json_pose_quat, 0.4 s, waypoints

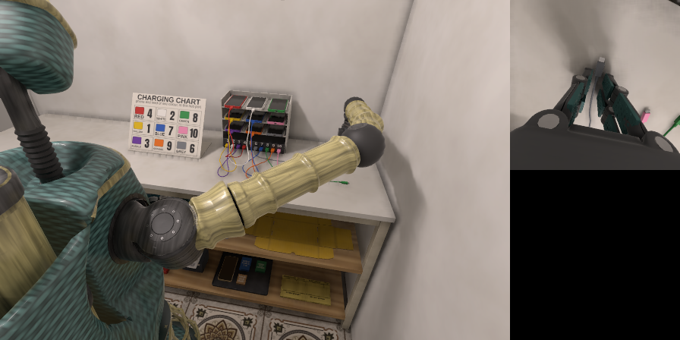R 834 -714 784, 0 -5 -100, -100 -1 0, 20. Base. Camera -321 -456 1392, 83 12 -54, 16 -99 3
{"arm": {"position": [0.834, -0.714, 0.784], "rotation": [0.017, 0.710, -0.703, 0.019], "gripper": 0.020}, "base": [0.000, 0.000, 0.000]}

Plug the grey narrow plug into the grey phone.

{"arm": {"position": [0.833, -0.714, 0.778], "rotation": [0.017, 0.711, -0.703, 0.018], "gripper": 0.006}}
